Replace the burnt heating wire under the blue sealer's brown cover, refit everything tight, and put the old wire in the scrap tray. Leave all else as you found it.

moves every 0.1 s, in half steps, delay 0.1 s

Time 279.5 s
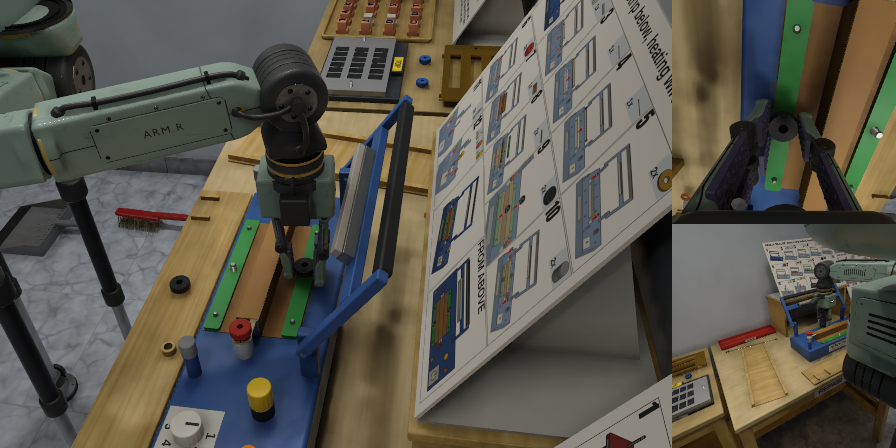C540 R484646401500600500400500499025e396593385

R500500500500470500500
R500500500500470500500
R500500500500470500500
R500500500500470500500
R500500500500470500500
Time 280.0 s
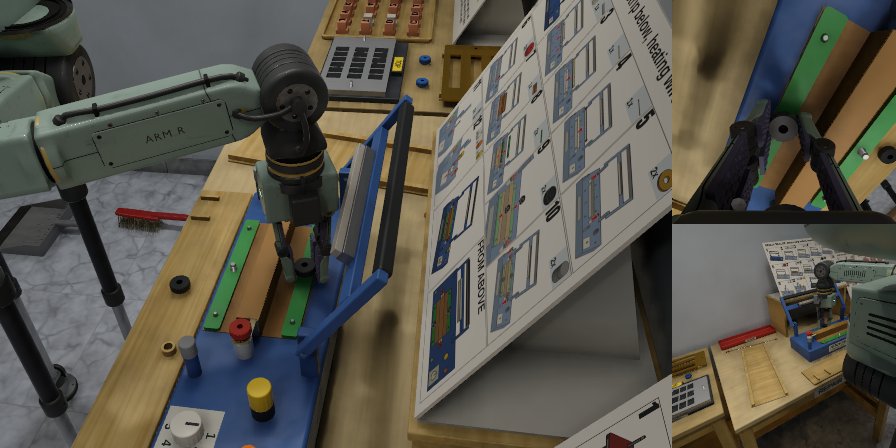C540 R484646401500600499404500471025e396596384

R500500500500470500500
R500500500500470500500
R500500500500470500500
R500500500500470500500
R500500500500470500500
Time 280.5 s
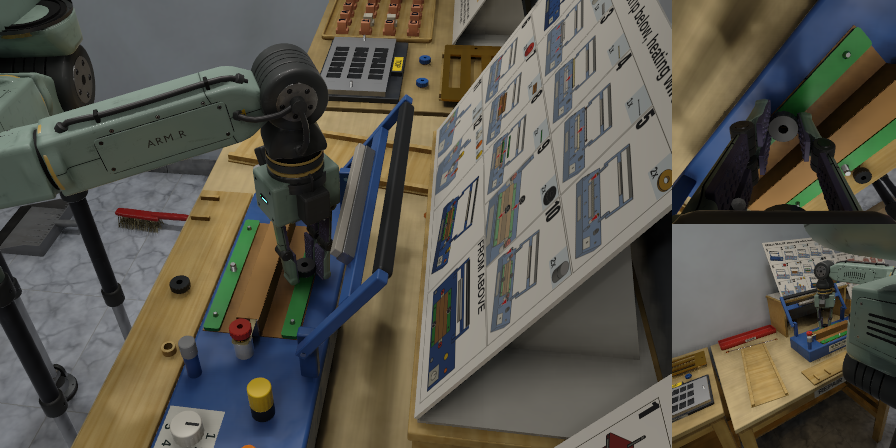C540 R484646401500600499417499444025e397599384

R500500500500470500500
R500500500500476500500
hold
hold
R500500500500494500500
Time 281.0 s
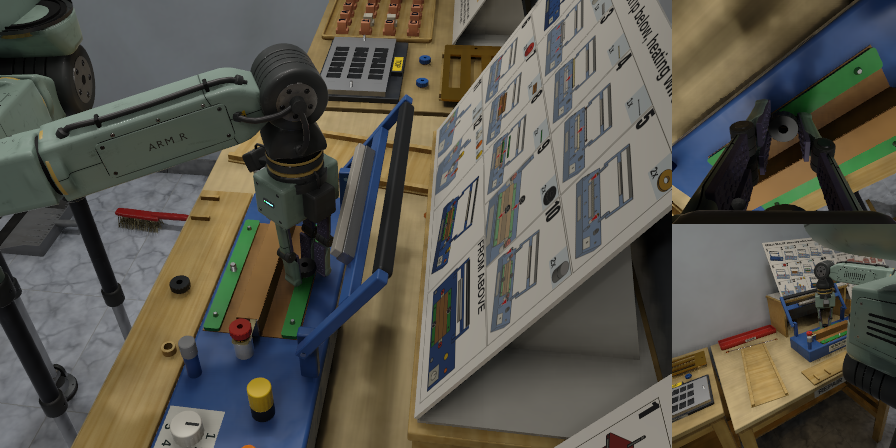C540 R484646401500600499429499430025e397601383

R500500500500468500500
R500500500500440500500
R500500500500428500500
R500500500500426500500
R500500500500426500500
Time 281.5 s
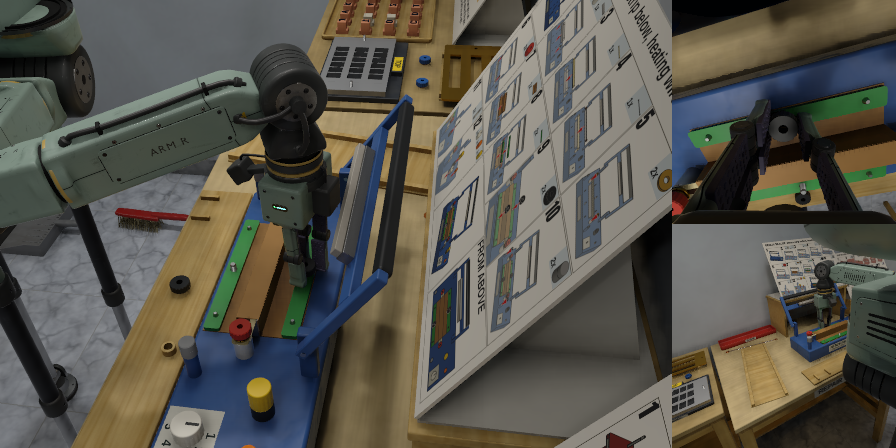C540 R484646401500600499467499406025e398604383

R500500500500430500500
R500500500500458500500
R500500500500484500500
hold
hold
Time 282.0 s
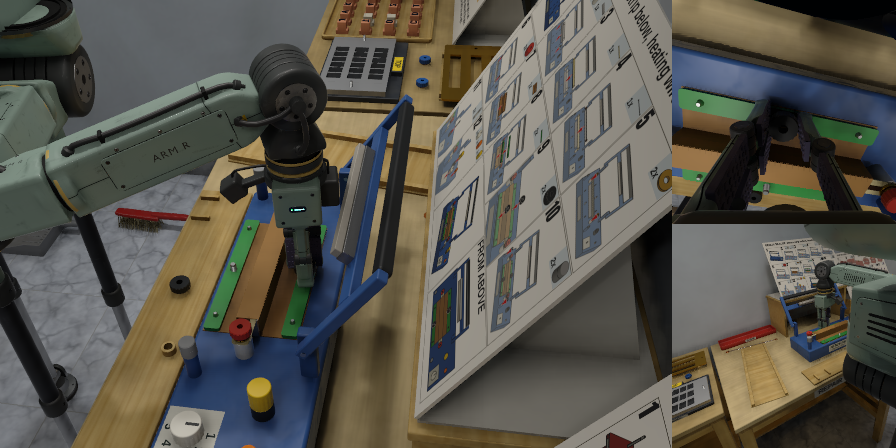C540 R484646401501600499507499400025e399607382

hold
hold
R500498500e498488502
hold
R500500500
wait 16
R500500500500500500515
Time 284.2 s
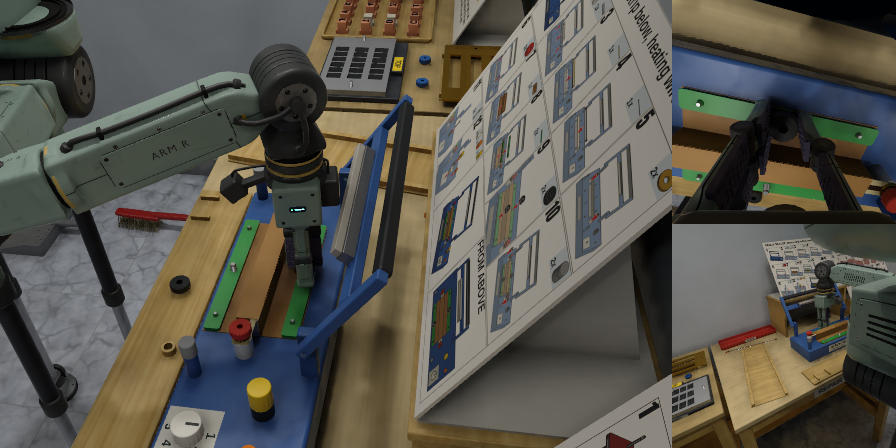C540 R484646401501600499507499400025e398606383

R500500500500500500514
hold
hold
hold
hold
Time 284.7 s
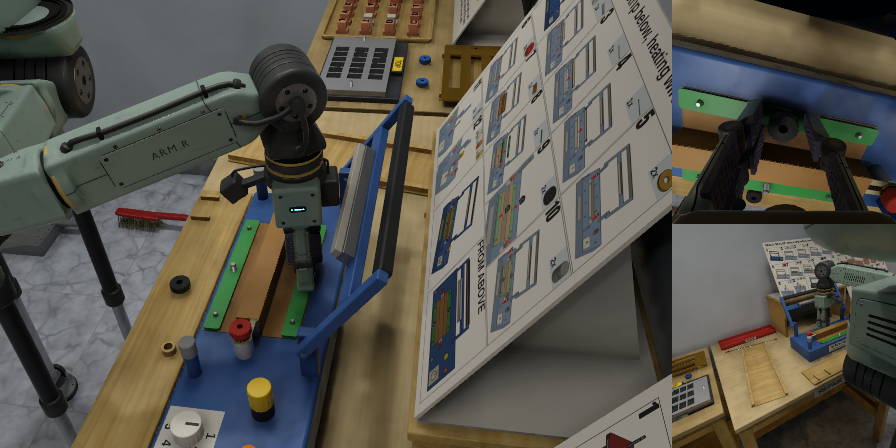C540 R484646401501600499507499400039e398606383

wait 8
R500500500500528500495e491464504
R500500500500560500500e489452506
R500500500500578500500
R500502500500582500500e497482503
R500500500500588500500
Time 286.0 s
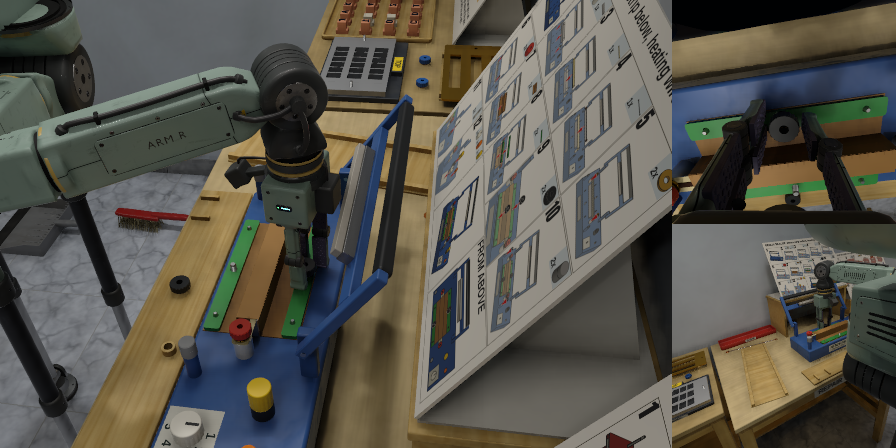C540 R485646401500600499462499407034e397600383

R498498500500592500500e495478505
R498500500500594500500
R500500500500594500500e495478505
R500500500500590498500
R498498500500586500500
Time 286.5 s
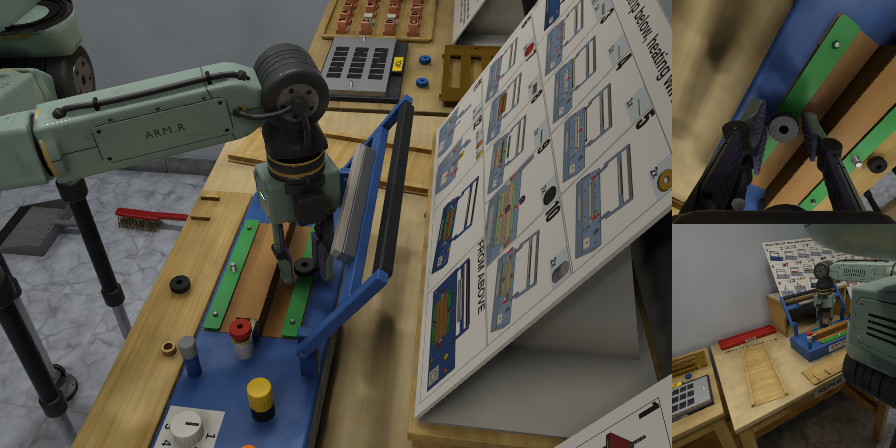C540 R484646401499600499405499469034e396594385

R500500502500580500500
R502500502500568500500
R500500502500542500500
R500500500
hold
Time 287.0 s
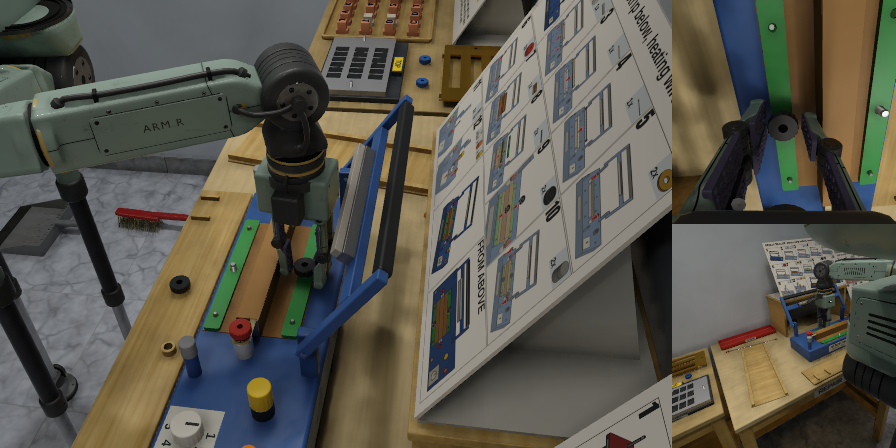C540 R484646401499600499404499526034e396590386

hold
R500500500500500500466
hold
hold
hold
hold
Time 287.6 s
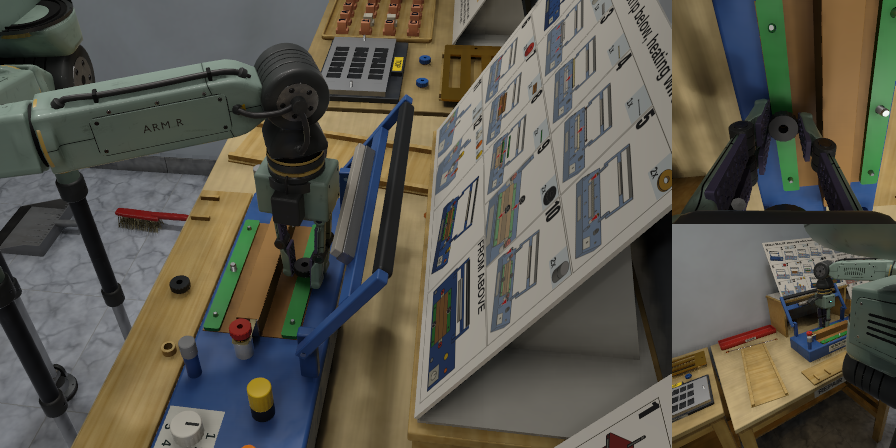C540 R484646401499600499404499526026e396590386

hold
hold
hold
hold
hold
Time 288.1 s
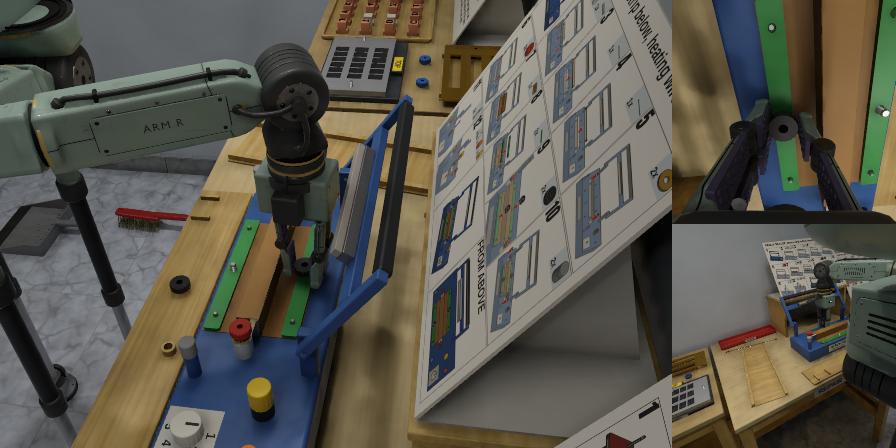C540 R484646401499600499403499526025e396590386

hold
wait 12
R500500500500492500500
R500500500500480500500
R500500500500472500500
R500500500500470500500
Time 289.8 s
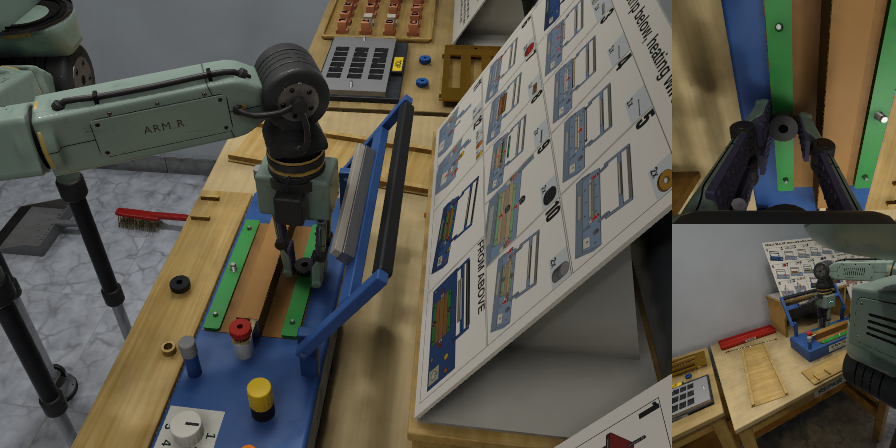C540 R484646401499600499401499517025e396591386

R500500500500470500500
R500500500502470500500
R500500500502470500500
R500500500500468500500
R500500500500468500500
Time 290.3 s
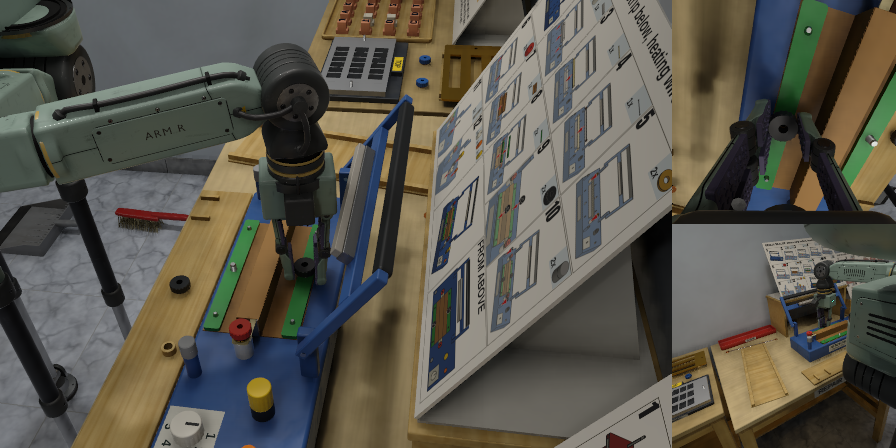C540 R484646401499600500401499487025e396594385

R500500500500470500500
R500500500500470500500
R500500500500470500500
R500500500500472500500
R500500500500470500500
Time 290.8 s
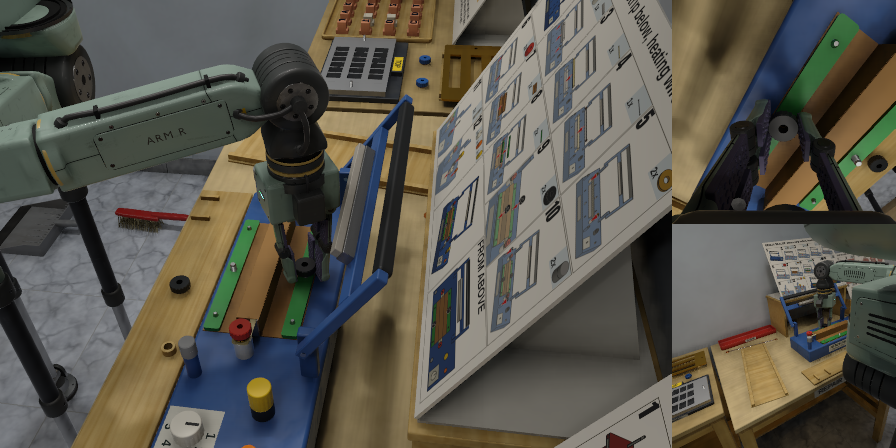C540 R484646401500600499409499459025e397597384

R500500500500470500500
R500500500500470500500
R500500500500470500500
R500500500500470500500
R500500500500476500500
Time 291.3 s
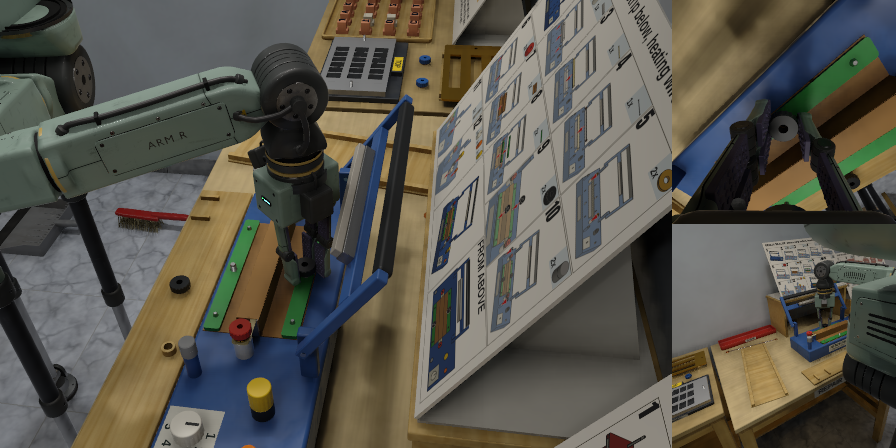C540 R484646401500600499424499435025e397600383

hold
hold
hold
R500500500500484502500
R500500500502452502500
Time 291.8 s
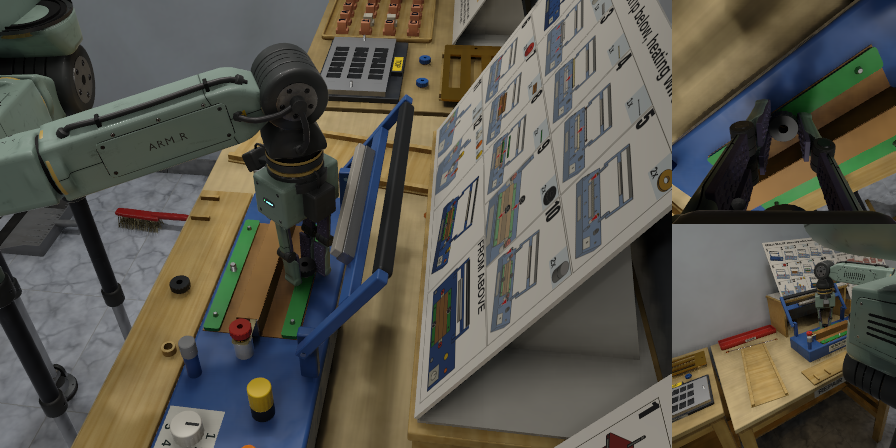C540 R484646401500600499430499428025e397600383

R500500500502432500500
R500500500500426500500
R500500500500426500500
R500500500500426500500
R500500500500442500500
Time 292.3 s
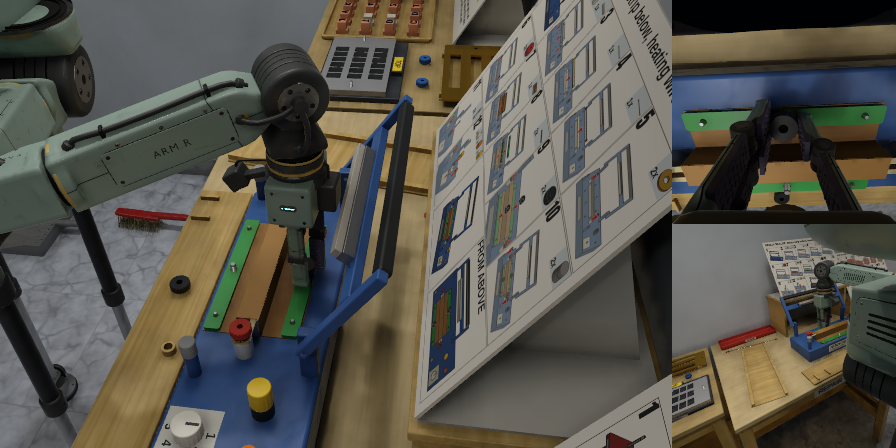C540 R484646401499600500487500401025e399605383

R500500500500472500500
R500500500
hold
R500500500500500500500
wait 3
R500498500e498490502
hold
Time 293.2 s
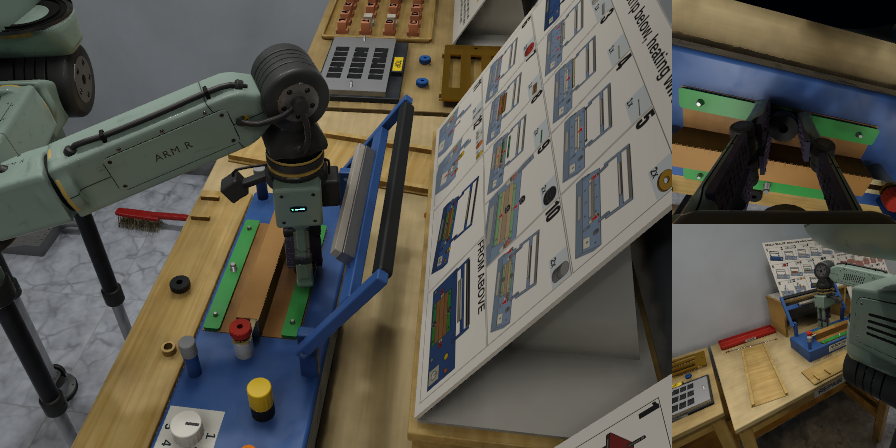C540 R484646401500600500507500400025e399607383

R500496500e496484501
hold
Re496482501
R500500502
R500498500e497484503
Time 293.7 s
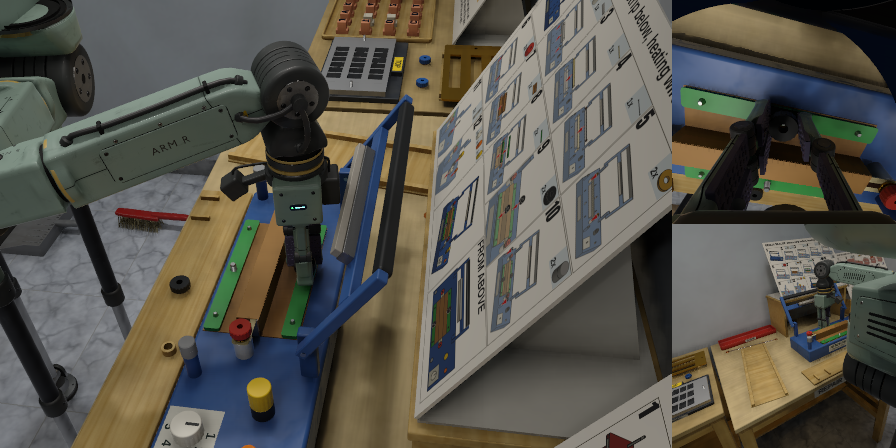C540 R484645401500600500507500400025e398603383

hold
R500498500e497484503
R500496500
Re495482503
R500498500
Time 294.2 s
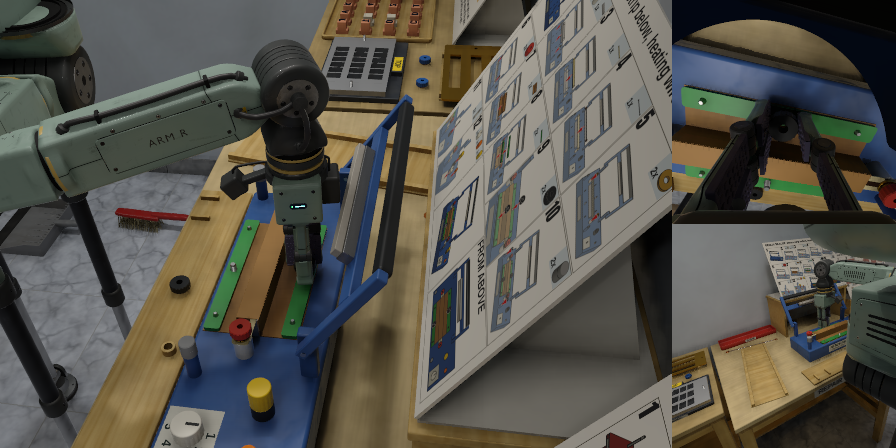C540 R484645401500600499507500400025e397599384

hold
hold
hold
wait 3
R500482500
R500464500
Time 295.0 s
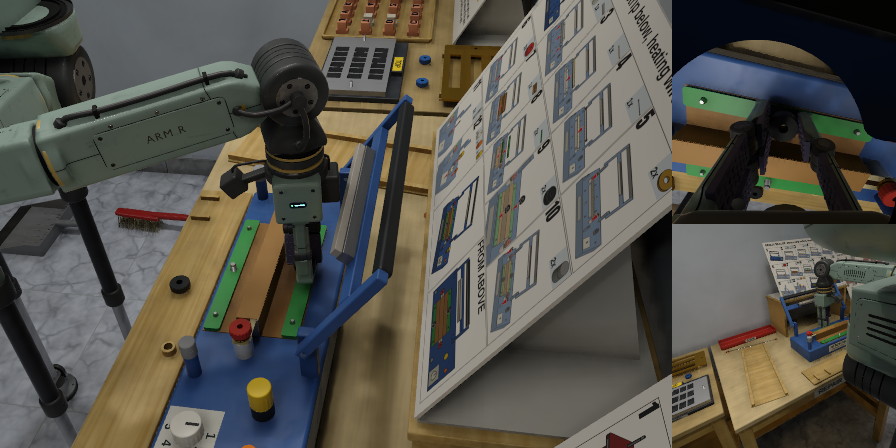C540 R484644401500600500507500400025e397598384

R488458499
R472462498e475478503
R450476495
R431490495
R426498494e423494504
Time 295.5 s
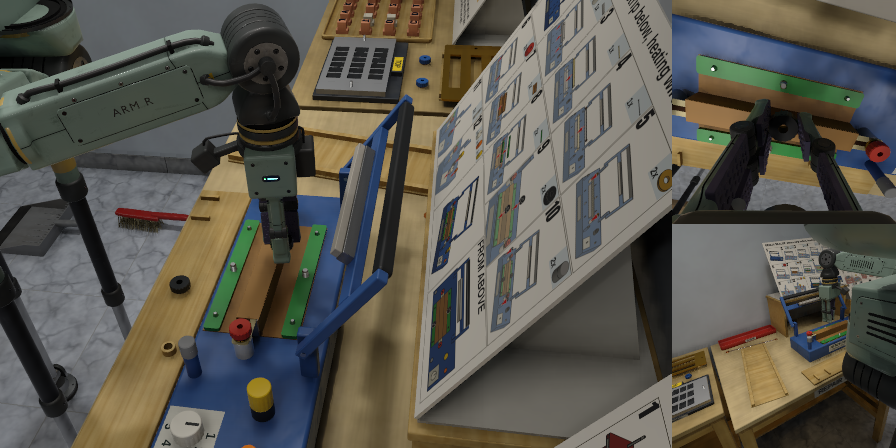C540 R476635400500600499507499400025e391593384

R424498491e417472514
R420502491e415478516
R418506492
R418506492
R420508493e420516519
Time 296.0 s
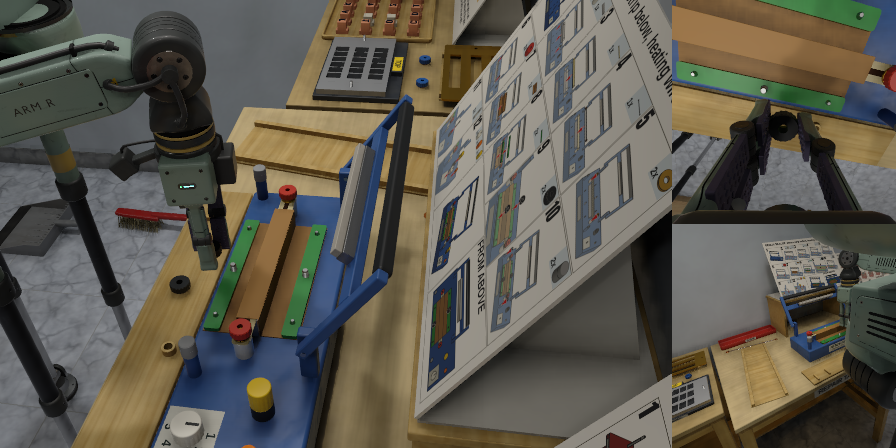C540 R454636398500600499507499400025e368591387

R426520494
R437534496
R463552500e461530510
R489566502
R502568502
